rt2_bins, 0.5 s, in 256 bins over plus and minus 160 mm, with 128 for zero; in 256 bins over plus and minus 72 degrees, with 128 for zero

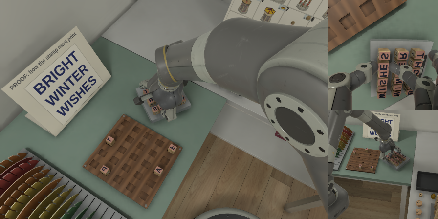R 652 35 48, 17 -1 -98, 98 -8 17, 18, tips 0 -21 175, 30 94 176, 0 20 178, -30 95 176. Camera 310 263 749, 40 -28 -87, -51 -86 5

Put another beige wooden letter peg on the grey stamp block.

0 131 128 146 129 138 128 210 128 124 128 128 136 125 128 132 129 128 136 124
